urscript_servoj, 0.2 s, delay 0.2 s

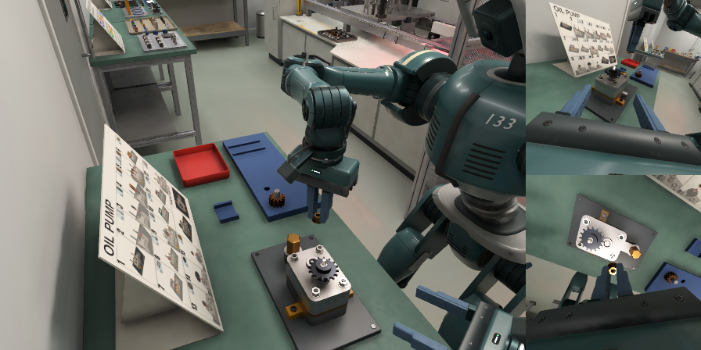R joints 100 10 -82 82 -80 100 -141, 452 16 193, -1 1 -100, 58 -81 -1, 12. L joints 67 92 -92 123 8 32 -119, 395 219 138, 45 -88 -13, -89 -45 -1, 75. Torso joints 369. Base. Camera 725 446 631, -29 -76 -57, -93 37 -2
servoj([1.7540, 0.1740, -1.4383, 1.4398, -1.4036, 1.7504, -2.4685]) # right
rq_move(226) # right
servoj([1.1688, 1.6032, -1.6090, 2.1411, 0.1314, 0.5525, -2.0793]) # left
rq_move(81) # left
set_torso([0.369])
set_base([0.000, 0.000, 0.0000])

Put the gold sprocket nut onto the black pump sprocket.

servoj([1.7224, -0.0198, -1.4681, 1.2132, -1.4586, 1.7073, -2.6454]) # right
rq_move(241) # right
set_base([0.000, 0.000, 0.0001])
